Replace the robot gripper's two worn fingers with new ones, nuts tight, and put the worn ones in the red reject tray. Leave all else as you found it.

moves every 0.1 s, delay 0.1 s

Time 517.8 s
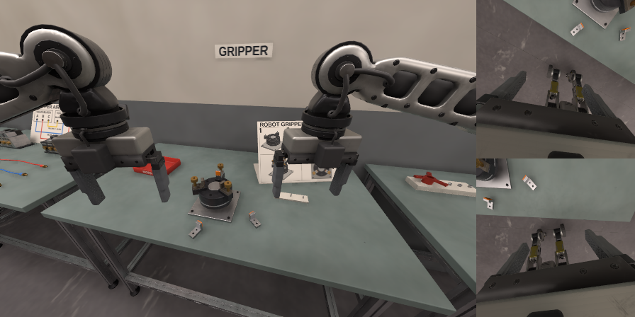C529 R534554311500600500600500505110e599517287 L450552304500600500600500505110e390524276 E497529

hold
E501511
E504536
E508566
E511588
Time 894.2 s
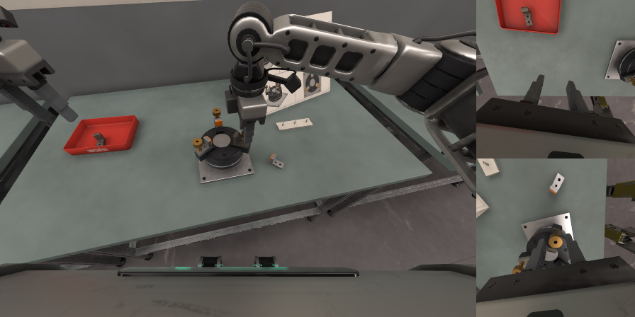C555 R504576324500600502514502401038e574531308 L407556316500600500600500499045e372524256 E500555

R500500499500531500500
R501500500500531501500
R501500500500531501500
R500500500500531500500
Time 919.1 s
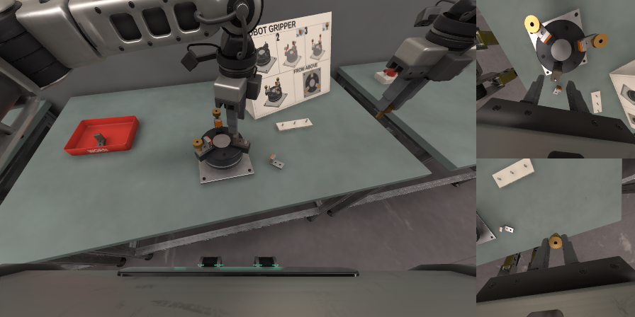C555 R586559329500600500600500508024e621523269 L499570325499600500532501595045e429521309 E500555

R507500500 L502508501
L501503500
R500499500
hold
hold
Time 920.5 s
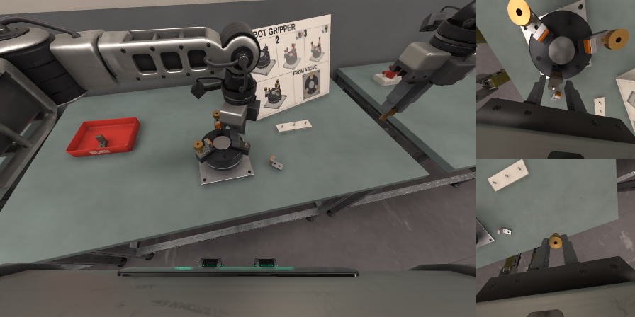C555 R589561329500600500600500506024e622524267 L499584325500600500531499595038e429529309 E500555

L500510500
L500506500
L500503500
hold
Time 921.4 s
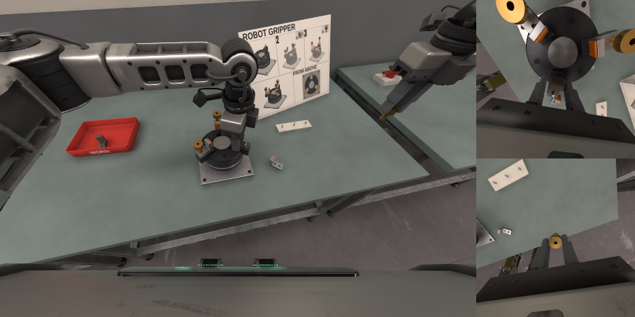C555 R589561329500600500600500506024e622524267 L499588325500600500530500595034e429530309 E500555

hold
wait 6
L500498500
L500496500
L500495500
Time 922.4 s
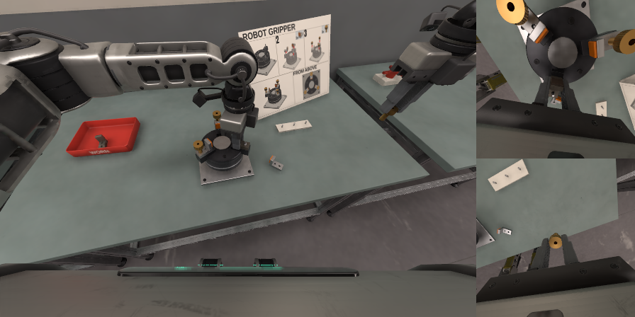C555 R589561329500600500600500506024e622524267 L499587325500600500530500595021e429530309 E500555

L500494500
L500494500
L500494500
L500494500
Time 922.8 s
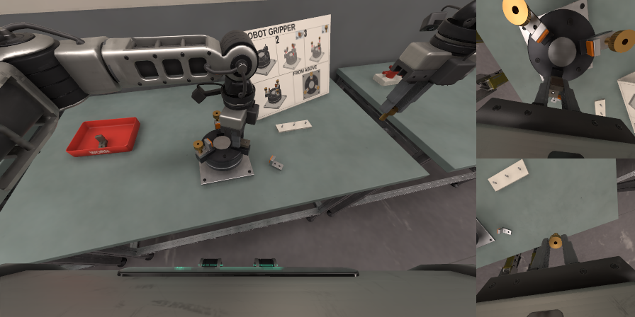C555 R589561329500600500600500506024e622524267 L499585325500600500530499595021e429529309 E500555

L500494500
L500494500
L499494500
L499495500
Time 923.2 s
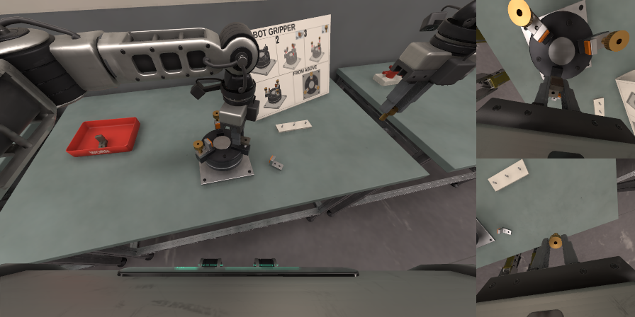C555 R589561329500600500600500506024e622524267 L499582325500600500530500595021e429528309 E500555

L500495501
L500496501
L500498500
hold
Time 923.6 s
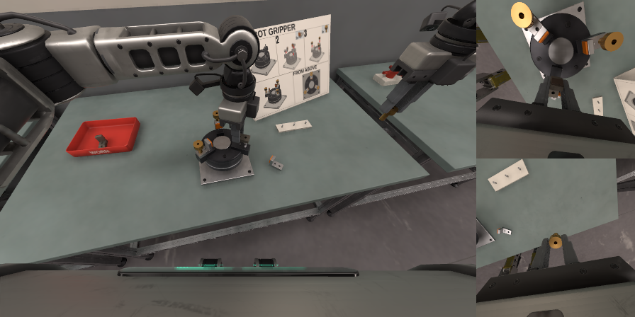C555 R589561329500600500600500506024e622524267 L499581326500600500530500595021e429527309 E500555

hold
L499491499500501500500
L496482499500503500500
L490476500500506500500
L483475501500508500500
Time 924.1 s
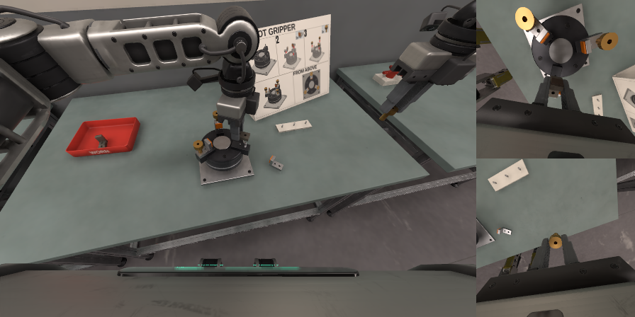C555 R589561329500600500600500506024e622524267 L498577325500600501532499595021e428525309 E500555

L475481502500509500500
L467490503500510500500
L462496504499511500500
L460499505499511500500
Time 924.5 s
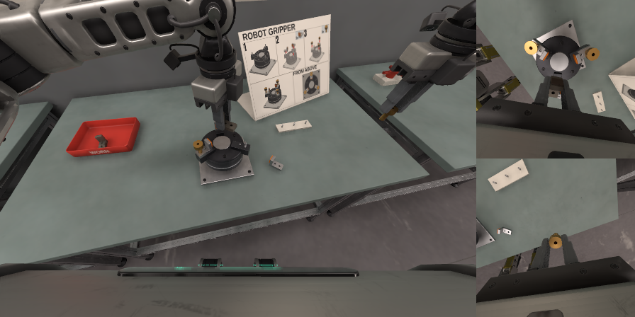C555 R589561329500600500600500506024e622524267 L488569326501600501545499590021e419522306 E500555

L459500505500511500500
L458500505500511501500
L457499505500511501500
L457500504500510500500
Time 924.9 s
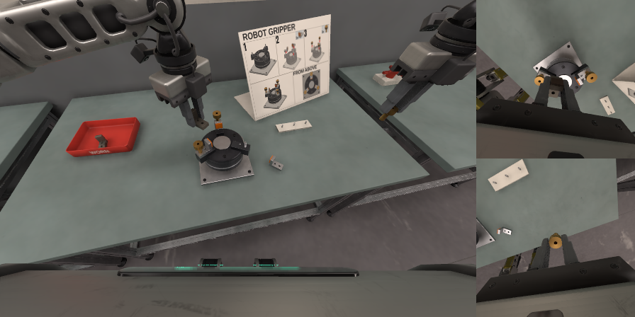C555 R589561329500600500600500506024e622524267 L470569328501600500559499581021e405523299 E500555

L458502505500510500500
L459505507500510500500
L460509509500509501500
L461512510500509501500
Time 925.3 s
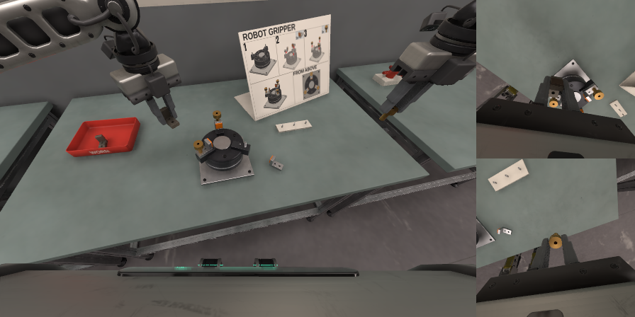C555 R589561329500600500600500506024e622524267 L452570331501600500571499571021e393525290 E500555

L462514511500509500500
L462515510500508500500
L462514510500508500500e488501485
L462512510500509500500
